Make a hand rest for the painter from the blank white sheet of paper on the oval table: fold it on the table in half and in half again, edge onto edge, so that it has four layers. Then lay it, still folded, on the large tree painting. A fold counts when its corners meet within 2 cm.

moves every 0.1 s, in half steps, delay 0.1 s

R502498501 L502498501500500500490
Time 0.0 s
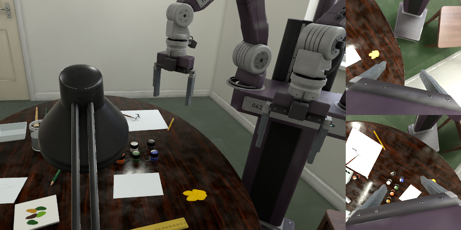C526 R507580446500600500588500453110e555475467 L578582379500600500588500453110e625485410

R493510488501494498500 L485508508497508505500
R481528466503484495500 L457524521491520514479
R469544450502476492500 L432536532488530521500
R461554442502474492500 L418540536487534523487
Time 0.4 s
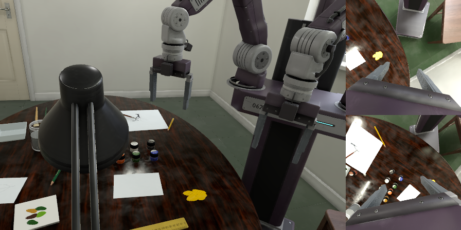C526 R503585439504600502593497462110e547480461 L569586383492600495581504442089e622485412

R459558438501472494500 L413544538485536526500
R460562434500470496500 L408546540484536528486
R461566433499470497500 L405548541483536530500
R461568433496472498500 L402550542483534532486
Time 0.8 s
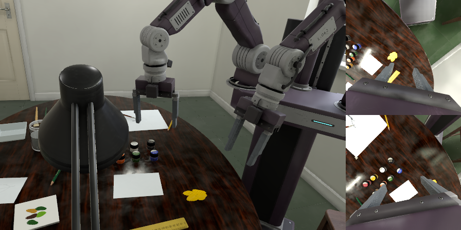C526 R494599426509600505598492483110e533494449 L549597391472595489562509422062e614491415

R461570433496472500500 L402552542482534533500
R462570435495472502500 L400554541482532533500
R466568437494474504500 L402556537482530533500
R467566440494476504500 L405556536481528535500
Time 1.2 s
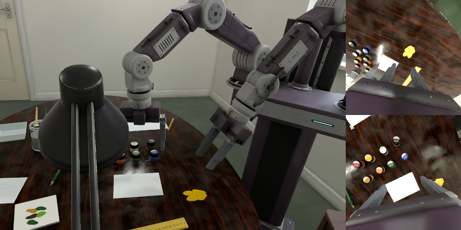C526 R486614412509600504600491503110e524512440 L527609399448585487539510409048e603502418

R471564444493476505500 L410554535480524537500
R475558450492480507500 L415554530480522537503
R483540465495486506500 L422554520481518535500
L432552512482514533500
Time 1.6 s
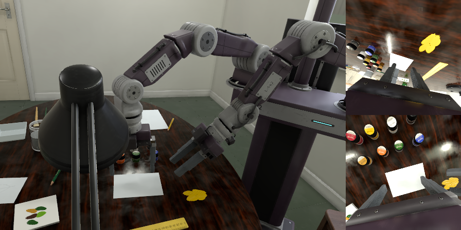C526 R480627402506600502598494518110e522528434 L509622405427567486523504403051e593522421

R499500497 L454538507487508527495
L483516503493504514500
hold
hold
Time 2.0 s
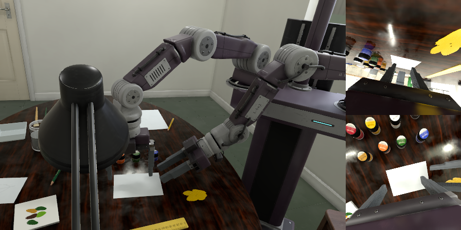C526 R480627401505600501598495518110e522528434 L502627405420558485518500402046e590533421

hold
hold
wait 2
R504496502 L504496502
L504494502
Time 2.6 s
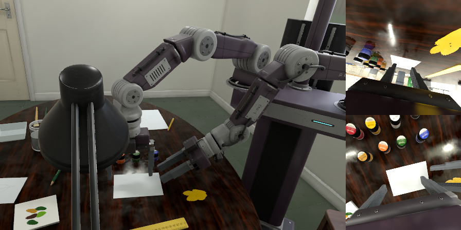C526 R480627401505600501598495518110e522528434 L503627405419557485518500402046e590533421

R504496502
hold
hold
R503502499 L502502501
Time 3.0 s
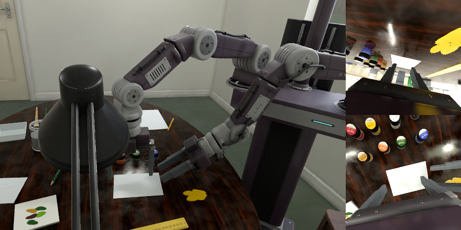C526 R480627401505600501598495518110e522528434 L503626405419557485518500402046e590533421

R501522498 L493518497
R501540498500498500500 L485530495500498500500
R501536498 L489526495
R501518498 L496516498
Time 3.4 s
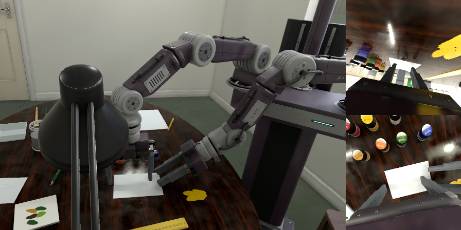C526 R480633401505600502598494519110e521534433 L500632404420558484519500402046e590539421

R502508501 L502508501
R504508502 L504506502
L500504500
L496502498
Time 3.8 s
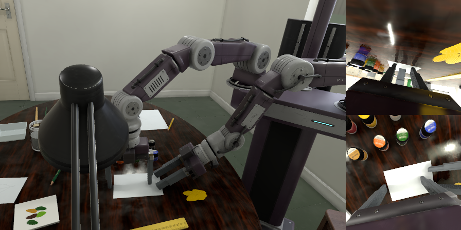C526 R480635401505600501598495519110e521535433 L500633404419557484519500402046e589541421

L490502497
L484502497
L478502496
L476502495
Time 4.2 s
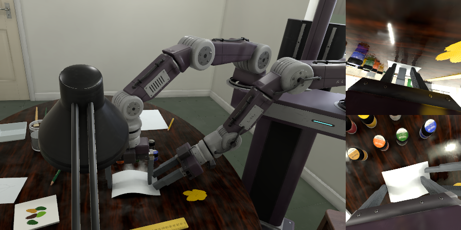C526 R480635401504600501598496519110e521535433 L496633404419557484519500402046e589544421

L474502494
L474502494
L474502494
L478502496
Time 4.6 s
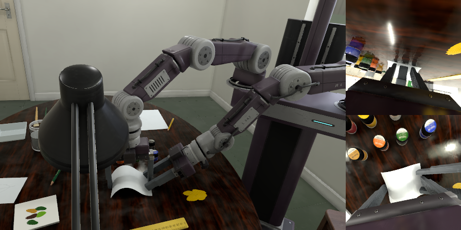C526 R480635401504600501598496519110e521535433 L490633403420557484519500402046e590549421

hold
L498502499
hold
hold
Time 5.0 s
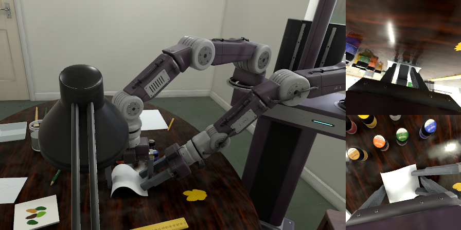C526 R480635401504600501598496519110e521535433 L488633402419557484519500402046e590552421

R502504501498500504500
R502504501497500510500
L506502501
L510500503
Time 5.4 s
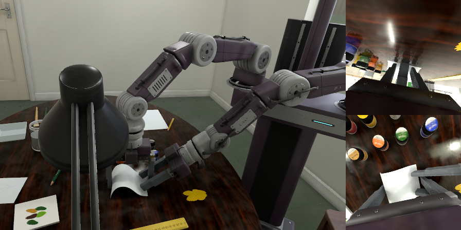C526 R480636401500600500598500519110e522532433 L488633402419557484519500402046e590551421

L513500504
L514498502
L514496502
L514492502
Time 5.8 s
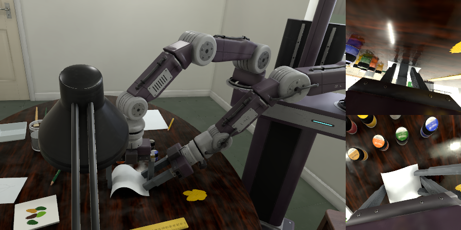C526 R480636401500600500598500519110e522532433 L491633403419557484519500402046e590548421

L518484504
L520480505
L514486502
L506494501
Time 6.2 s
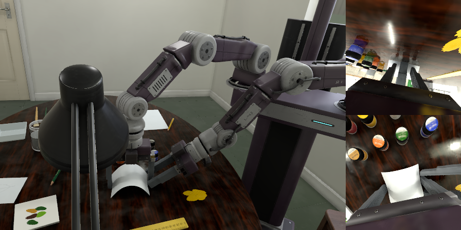C526 R480636401500600500598500519110e522532433 L494630403420557484519500402046e589542421

hold
hold
R504496502 L536480504497506492513
R504494502500500500490 L573464506494512484530
R504494500500500500490 L597460502493514481500
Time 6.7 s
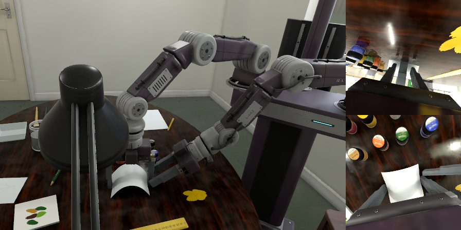C526 R480636401500600500598500519110e522531433 L499628404421560486516498401046e590532420

R504496500500500500490 L607466494495514482536
R502496501499500502490 L615470487498512481500
R502498501499500502490 L621476485498512481516
R502498501500500500490 L625482480502510483500
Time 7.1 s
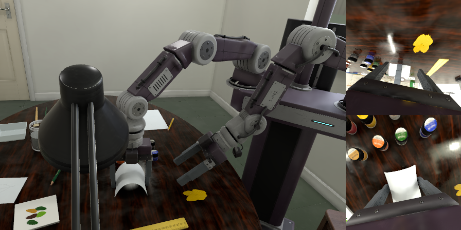C526 R480635401500600500598500519090e522531433 L522620402429569491506493400108e597513414

R502498501500500500490 L626486478502506486500
R502498501500500500490 L622488477506504487500
R502498501500500500490 L616490476508502488500
R502498501500500500490 L604494477509498491500
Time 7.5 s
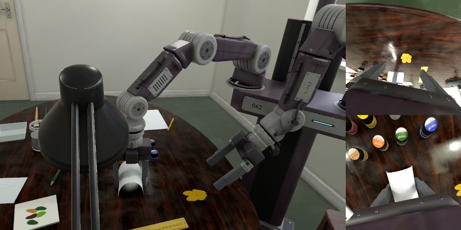C526 R480635401500600500598500519070e522531433 L547617397435576496501495400110e607503405

R502496501499500502490 L590496479508496493500
R502496501499500502490 L554498488506496496500
R502498501500500500490 L521500497
R502498501500500500490
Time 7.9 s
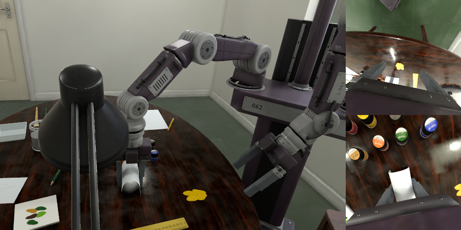C526 R480635401500600500598500519050e522531433 L562617393438578498503500400110e613500400

R502498501500500500490
R502498501500500500490
R504498502500500500490
R504498502500500500490
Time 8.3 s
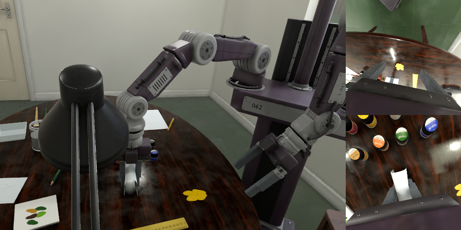C526 R480635401500600500598500519030e522531433 L562617393438579498504500400110e613500400

R502496501500500500490
R502498501500500500490
R502498501500500500490
R502498501499500502494
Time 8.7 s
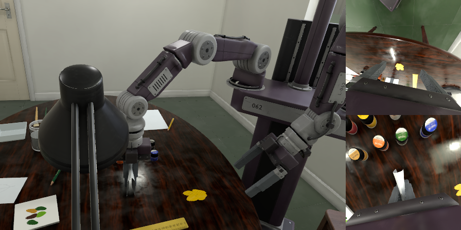C526 R480635401500600500598500519010e522531433 L562617393438579498504500400110e613500400

R502498501499500502495
hold
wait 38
R503496499500500500540
R503496499500500500540
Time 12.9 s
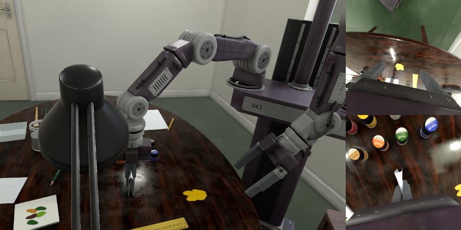C526 R480635401500600500598500519002e522531433 L562617393438579498504500400110e613500400

R504498502500500500540
R504498502500500500540
R502498501500500500540
R502498501500500500540
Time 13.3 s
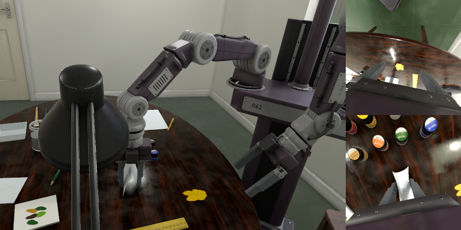C526 R480635401500600500598500519042e522531433 L562617393438579498504500400110e613500400

R502498501500500500540
R502496501500500500530
hold
hold
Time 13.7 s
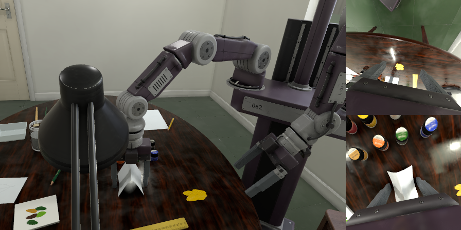C526 R480635401500600500598500519082e522531433 L562617393438579498504500400110e613500400

hold
hold
R504488502
R504470502
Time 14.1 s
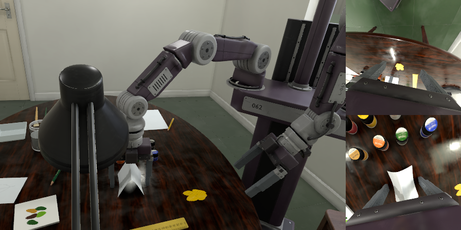C526 R480634401500600500598500519096e522530433 L562617393438579498504500400110e613500400

R502458501
R502454501
R504464502
hold
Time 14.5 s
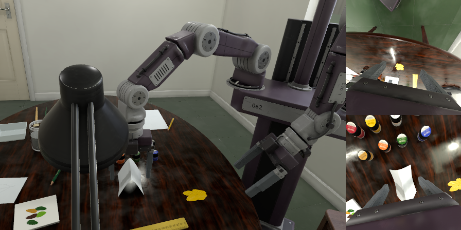C526 R480626401500600500598500519096e523524434 L562617393438579498504500400110e613500400

R502494501
hold
hold
R502496501500500500460
R503494499500500500460
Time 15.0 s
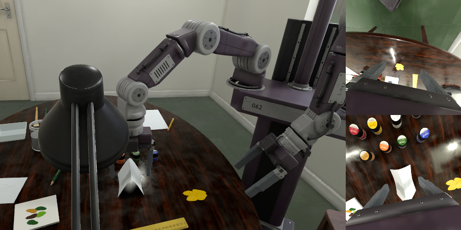C526 R480626401500600500598500519096e523524434 L562617393438579498504500400110e613500400

R503492499500500500460
R502490501499500502460
R504492502499500502460
R504496502500500500460
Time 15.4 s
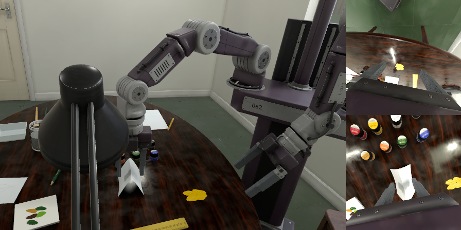C526 R480624401500600499598500519053e523523434 L562617393438579498504500400110e613500400

R502498501500500500462
hold
hold
hold
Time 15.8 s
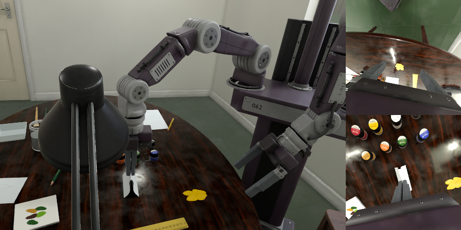C526 R480624401500600499598500519002e523523434 L562617393438579498504500400110e613500400

hold
R507484503509516513500
R513472506517532528500
R523474507521538539500
R532486511520542545500
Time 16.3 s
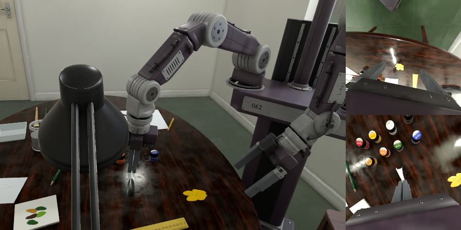C526 R482621402484598511599516502002e530516430 L562617393438579498504500400110e613500400

R534496512516544550500
R531500510512544553500
R526502510510542554500
R524502509507538554500 L502498501
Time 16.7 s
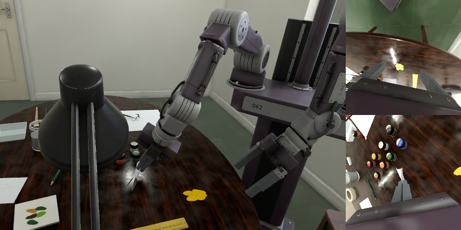C526 R488621404456585530582551475002e542516420 L562617393438579498504500400110e613500400

R523502507504532553500
R523506507502526547500
R523514498501516529500
R525520490
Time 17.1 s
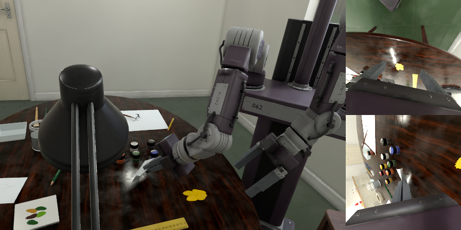C526 R493623405438567541556574463002e550527412 L562617393438579498504500400110e613500400

R526526488
R524530487
R519528489498500499500
R515520492498500499523
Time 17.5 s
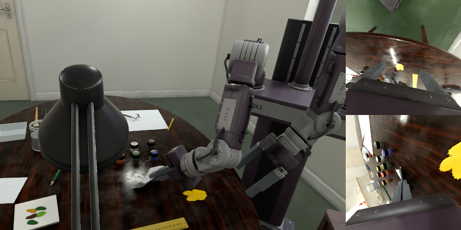C526 R498629402438567542555575463002e553533410 L562617393438579498504500400110e613500400

R512508494
R508496497500500500540
R505484498500500500540
R509480495498500499524
